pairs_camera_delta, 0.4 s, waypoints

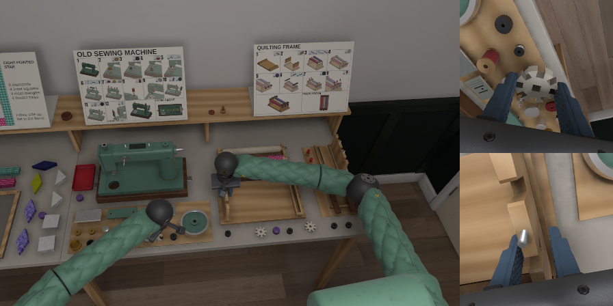R -19 168 1536, -3 62 78, -99 7 -9, 30. L -270 296 1365, -22 51 83, -52 66 -54, 44. Base. Camera 1391, 4 -62 -78

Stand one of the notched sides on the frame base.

R: position x=+0 y=-3 z=-4 rotation rx=-0.2 ry=-0.1 rz=+0.1 grip=-1 | L: position x=+0 y=+0 z=+0 grip=-10 | base forward=+0 left=+0 turn_left=+0.0
